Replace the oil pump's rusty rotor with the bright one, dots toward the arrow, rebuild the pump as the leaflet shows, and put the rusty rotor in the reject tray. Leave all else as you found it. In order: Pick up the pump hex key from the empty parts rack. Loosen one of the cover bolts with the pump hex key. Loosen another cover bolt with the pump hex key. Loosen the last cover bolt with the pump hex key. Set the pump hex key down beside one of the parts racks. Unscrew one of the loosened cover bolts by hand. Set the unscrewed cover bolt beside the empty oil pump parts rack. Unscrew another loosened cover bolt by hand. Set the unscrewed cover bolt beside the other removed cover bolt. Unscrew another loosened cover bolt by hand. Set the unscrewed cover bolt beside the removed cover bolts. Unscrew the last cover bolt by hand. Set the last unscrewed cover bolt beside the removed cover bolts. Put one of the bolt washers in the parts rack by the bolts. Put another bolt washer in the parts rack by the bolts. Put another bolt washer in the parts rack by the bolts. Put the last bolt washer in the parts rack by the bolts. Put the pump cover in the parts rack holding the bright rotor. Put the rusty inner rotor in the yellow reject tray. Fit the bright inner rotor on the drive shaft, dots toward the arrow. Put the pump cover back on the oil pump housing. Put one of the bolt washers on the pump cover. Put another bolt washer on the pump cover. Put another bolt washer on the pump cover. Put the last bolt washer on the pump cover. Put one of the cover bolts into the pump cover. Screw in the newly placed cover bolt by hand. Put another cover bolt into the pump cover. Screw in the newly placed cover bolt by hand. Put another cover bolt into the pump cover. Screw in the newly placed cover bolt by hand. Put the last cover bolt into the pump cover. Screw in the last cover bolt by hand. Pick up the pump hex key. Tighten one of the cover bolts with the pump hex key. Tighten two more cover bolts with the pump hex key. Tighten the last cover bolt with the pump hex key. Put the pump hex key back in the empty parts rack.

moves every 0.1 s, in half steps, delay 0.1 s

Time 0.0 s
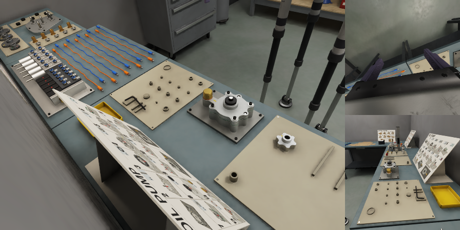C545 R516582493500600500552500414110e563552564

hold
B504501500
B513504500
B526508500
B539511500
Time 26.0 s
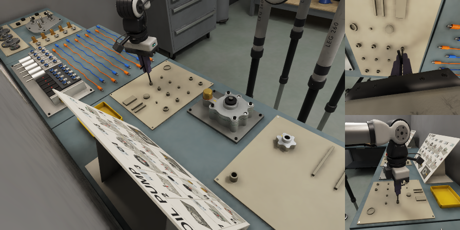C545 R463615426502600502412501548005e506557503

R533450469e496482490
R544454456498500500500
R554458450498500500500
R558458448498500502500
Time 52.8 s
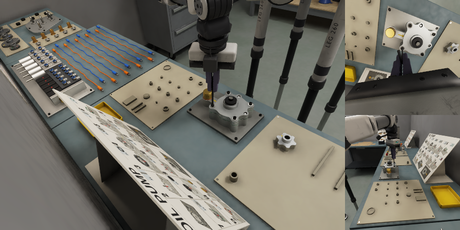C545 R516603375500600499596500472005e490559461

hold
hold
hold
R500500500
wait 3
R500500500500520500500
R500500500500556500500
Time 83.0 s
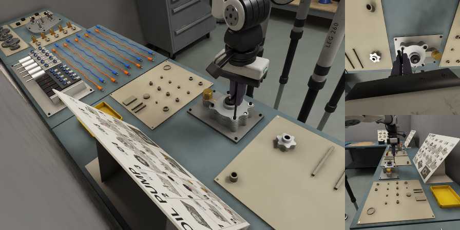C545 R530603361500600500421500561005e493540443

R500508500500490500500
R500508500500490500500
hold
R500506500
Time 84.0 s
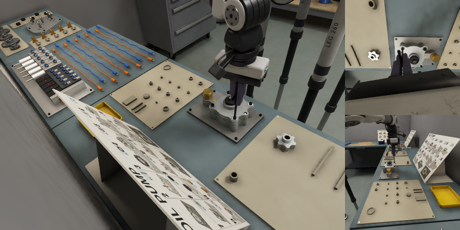C545 R530604360500600499416500554005e493541443

R500506500500490500500
R500506500500492500500
hold
hold
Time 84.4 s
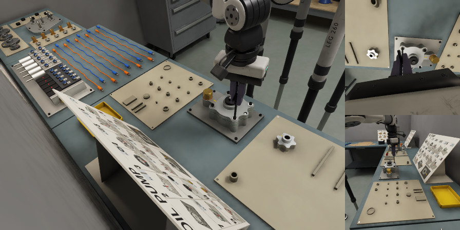C545 R530604360500600499413500549005e493541443

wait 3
R498508500500498498500
R498506500500494498500
R500506500500490500500
R500506500500490500500
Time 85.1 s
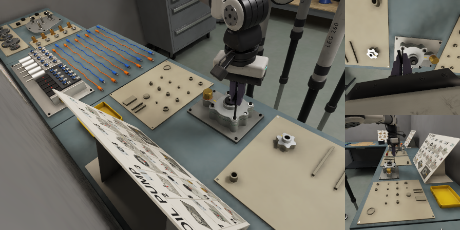C545 R530604361501600499412501548005e493542444

R500508500500492500500
hold
R500506500
hold
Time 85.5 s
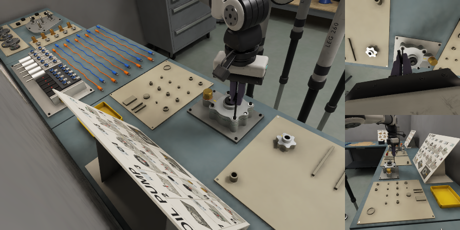C545 R530604361501600499410501543005e493542444

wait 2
R500506500500496500500
R500506500500492500500
R500506500500488500500
R500506500500486500500
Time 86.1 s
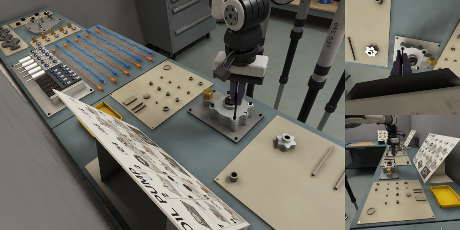C545 R530604361500600499409501541005e493542444

R500506500500484500500
R500508498502484500500
R500506498502486500500
R500506500500486500500
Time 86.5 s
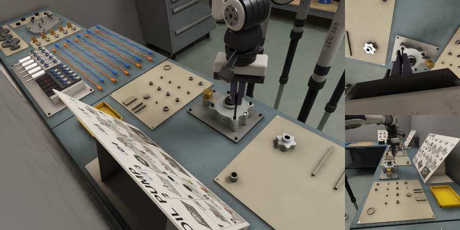C545 R530604360500600500405500531005e493543443

R500506502498488500500
hold
hold
hold
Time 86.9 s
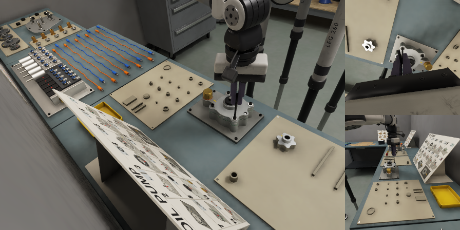C545 R530604361500600499403500524005e493543444

R500508498502496500500
R500506498502490500500
R500506500500486500500
R498508500500486498500
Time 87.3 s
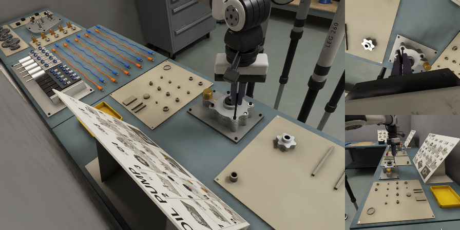C545 R530604360500600500402500519005e493543443

R498506500500486498500
R500506500500486500500
R500508500500486502500
R500508500500484500500
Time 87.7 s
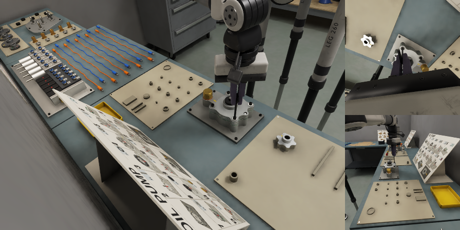C545 R530604360501600500400501509005e492544443

R500506500500488500500
R500506500500494500500
hold
hold
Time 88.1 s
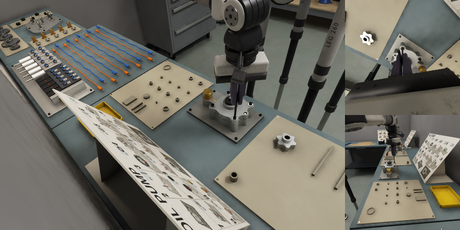C545 R530604360500600500400500503005e492544443

R500508500500496500500
R500506500500490500500
R500506500500488500500
R500508500500486500500
R500508500500486500500
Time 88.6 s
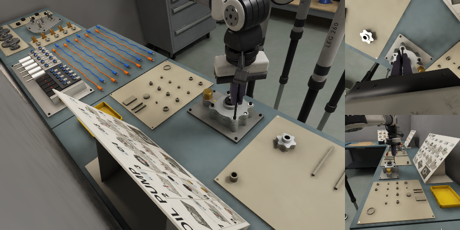C545 R530604360500600500400500497005e492545443

R500506500500486500500
R500506500502484500500
R500506500502484500500
R500508500500488500500
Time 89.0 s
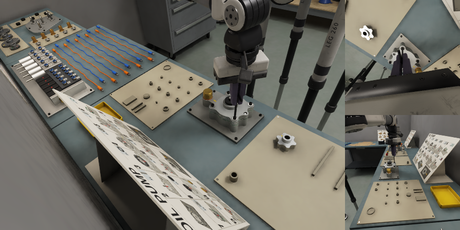C545 R530604360500600500401500487005e492545443

hold
R500506500
hold
hold
R500506500500496500500
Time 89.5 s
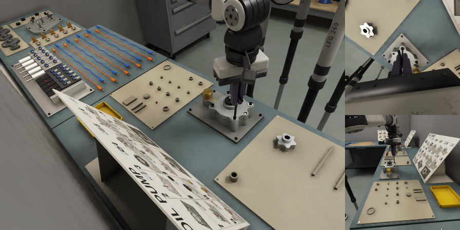C545 R530604360500600500402500481005e492546443

R500508500500492500500
R500506500500488500500
R500506500500486500500
R500508500502486500500
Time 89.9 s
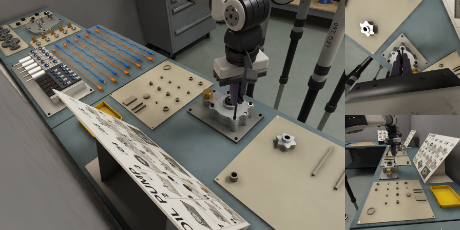C545 R530604360500600500403500477005e492546443

R500506500502486500500
R500506500500484500500
R500508500500484500500
R500506500500488500500
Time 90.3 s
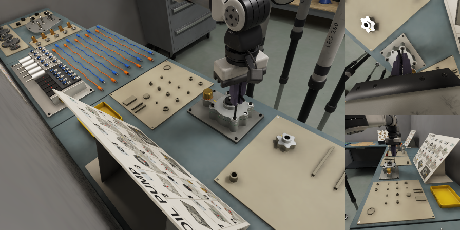C545 R530604360500600500406500466005e492547443

hold
hold
hold
R500506500500496500500
R500508500500492500500
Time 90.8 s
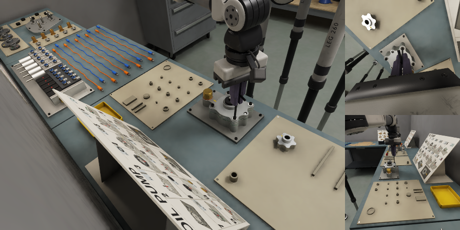C545 R530604360500600500408500462005e492547443

R500508500500488500500
R500506500500486500500
R498506500502484498500
R498506500502484498500
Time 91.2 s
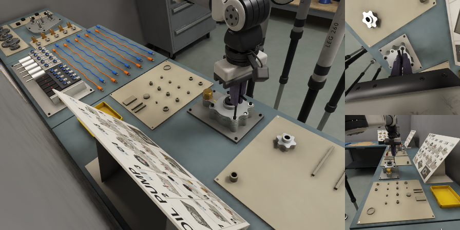C545 R530604360500600500411500455005e492547443

R500506500500486500500
R500506500500486502500
R500508500500488500500
hold
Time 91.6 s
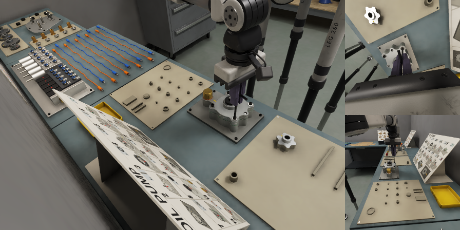C545 R530604360501600500416501445005e492548443

hold
hold
R500504500500506500500
R500506500500512500500
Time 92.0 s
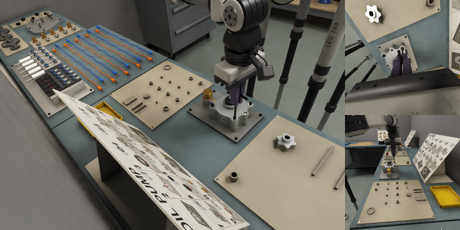C545 R530604360501600500417501444005e492548443

R502506500500520502500
R500504498502526502500
R500504498502528500500
R500502500500530500500
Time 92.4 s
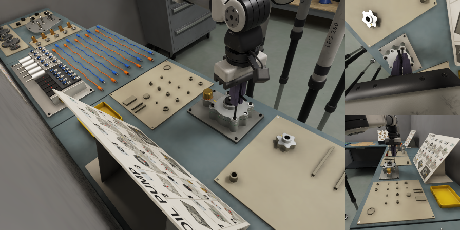C545 R530604360500600501410501457005e492547442

R500502500498532500500
R500502500500532500500
R500500500500530500500
R500500500500530500500
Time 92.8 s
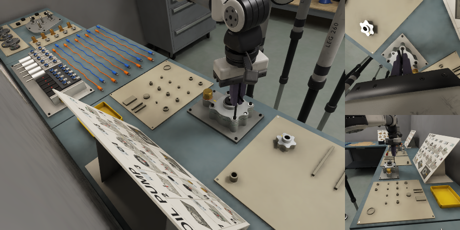C545 R530604360500600500402501479005e492546443

R500498500500532500500
R498498498502532500500
R498498498502528500500
R500498500500524502500
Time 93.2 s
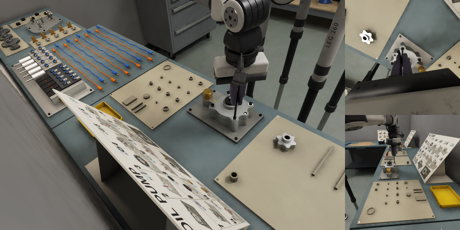C545 R530604360501600501400501502005e493544443

R500496500498518502500
R500496500500514500500
hold
hold
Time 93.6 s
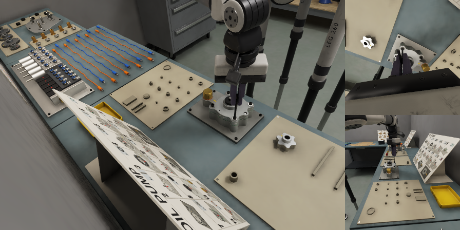C545 R529604360501600501401501515005e493543443

hold
hold
hold
hold
hold
hold
hold
R500494500
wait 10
R500500500
hold
hold
R500498502
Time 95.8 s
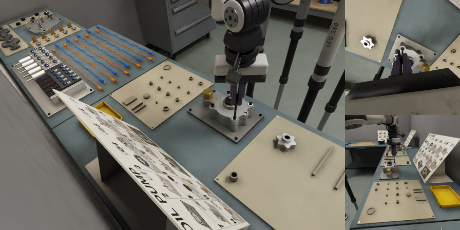C545 R530604360501600501401501515005e493543443

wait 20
R500500500
hold
R500502500
hold
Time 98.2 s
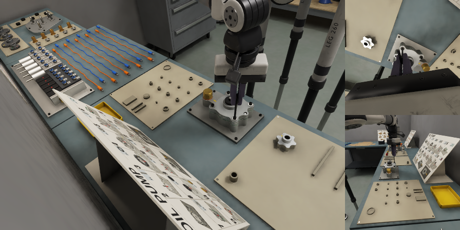C545 R530604360501600501401501515005e493543443

hold
hold
R500498500
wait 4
R500500500
R500502500
hold
R500504500
hold
R500502498
hold
hold
hold
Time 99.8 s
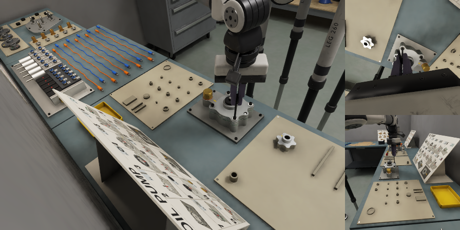C545 R530604360501600501401500515005e493542442

hold
R500502500
hold
hold
R500502500
hold
R500502502
hold
hold
R500502500
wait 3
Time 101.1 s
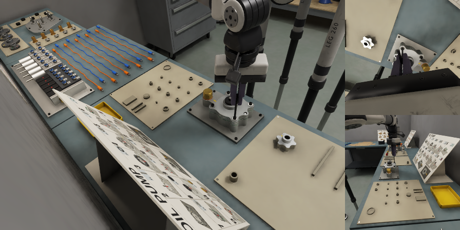C545 R530604360501600500401500515005e493542443

R498502500
hold
hold
hold
R500502500
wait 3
R502502500
hold
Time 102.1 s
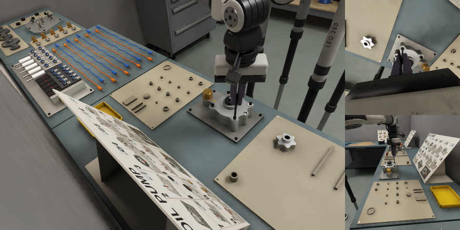C545 R530604360501600501401501515005e493543443

hold
hold
R500502500
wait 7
R500498500
R500496500
R500494500498500502500
R500492500
hold
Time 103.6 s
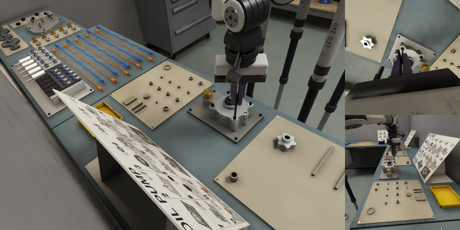C545 R530604360500600500401500515005e493542443

hold
R500496500
hold
hold
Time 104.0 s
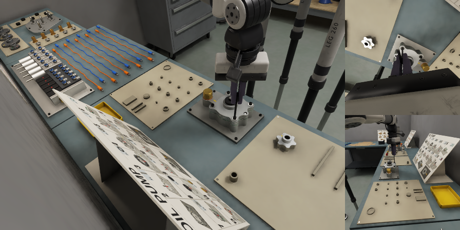C545 R530603360500600500401500515005e493542443

R500500500
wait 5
R500502500
hold
R500502500
R500502500
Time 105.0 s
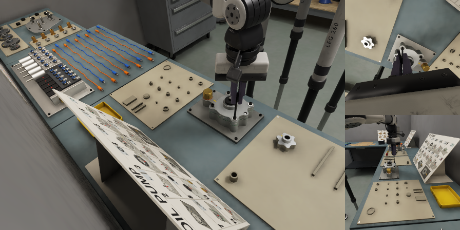C545 R530603360500600500401500515005e493542443

hold
R500502500
hold
hold
R500502500
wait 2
R500498500
hold
